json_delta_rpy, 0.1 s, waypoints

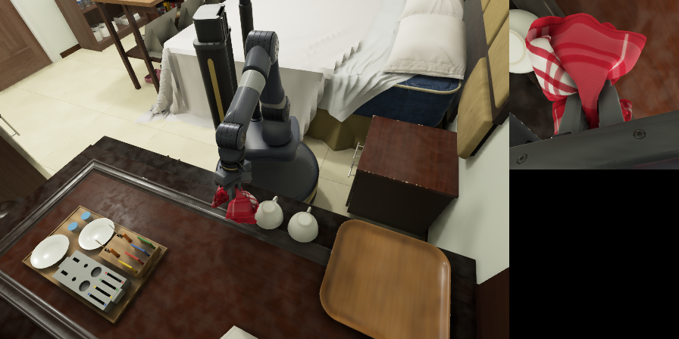R -39 -511 296, -5 -23 -97, -58 -79 21, 11. Base. Camera 135 -989 996, -13 64 -75, 99 11 -8

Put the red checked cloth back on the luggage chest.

{"arm": {"position": {"x": -78.0, "y": -43.7, "z": -34.5}, "rotation": {"roll": 0.0, "pitch": 0.0, "yaw": 0.3}, "grip": 0.06}, "base": {"forward": 0.2, "left": 0.0, "turn_left": 0.0}}
